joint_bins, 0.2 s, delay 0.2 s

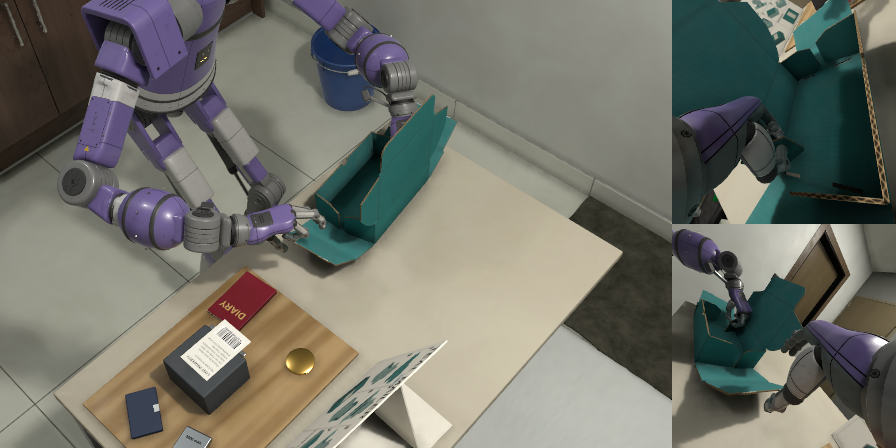R joints 37 54 -9 98 111 -50 -60, 516 -242 926, 33 44 -84, 49 68 55, 80, tips 15 -1 124, 23 91 125, 6 95 125, -10 40 66. L joints 56 28 -32 98 46 -66 -23, 553 96 838, 17 3 -98, -59 80 -8, 0, tips 14 -37 106, 19 -51 108, 7 -45 58, -10 -43 56. Torso joints 424. Base. Camera 1220 -1008 2246, -39 49 -78, 80 60 -3

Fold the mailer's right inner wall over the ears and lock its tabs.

127 113 132 105 134 118 101 111 128 135 128 128 122 128 128 122 128 128 128 128 128 128 128 128 128 128 128 0 128 128 128 128 128 128 128 128 128 128 128 128 128 128 128 128
